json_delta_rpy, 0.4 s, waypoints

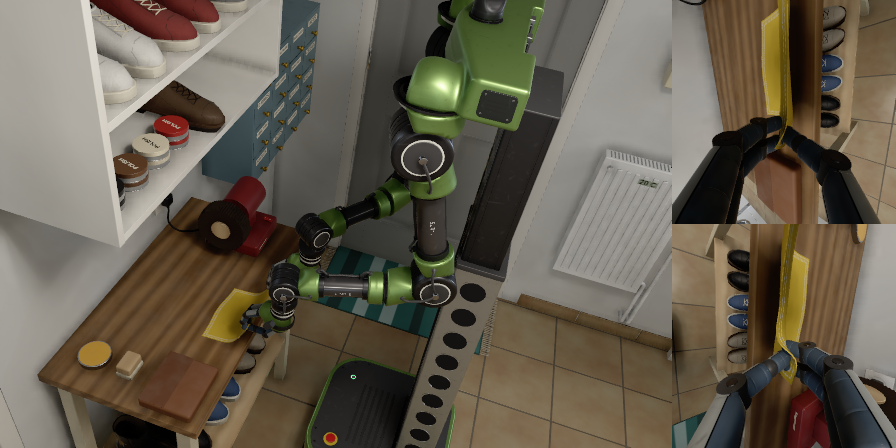R 397 109 98, 63 16 -76, 74 18 65, 0, tips 0 -1 145, 12 6 147, -12 6 146. L 398 269 95, 64 -12 -75, -74 14 -66, 0, tips 0 3 146, 12 -9 148, -12 -7 147. Camera -7 1241 1358, 17 -75 -65, -94 -31 11

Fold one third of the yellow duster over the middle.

{"right": {"position": {"x": 0.2, "y": -0.5, "z": 93.6}, "rotation": {"roll": -0.5, "pitch": 0.6, "yaw": 0.2}, "thumb": {"thumb_x": 0.0, "thumb_y": 27.6, "thumb_z": -18.6}, "index": {"index_x": 0.0, "index_y": -24.1, "index_z": -13.1}, "middle": {"middle_x": 0.0, "middle_y": -23.3, "middle_z": -13.2}}, "left": {"position": {"x": 0.4, "y": 1.5, "z": 94.8}, "rotation": {"roll": 0.1, "pitch": 0.9, "yaw": 0.4}, "thumb": {"thumb_x": 0.0, "thumb_y": -13.7, "thumb_z": -7.6}, "index": {"index_x": 0.0, "index_y": 12.6, "index_z": -5.5}, "middle": {"middle_x": 0.0, "middle_y": 10.6, "middle_z": -4.5}}}
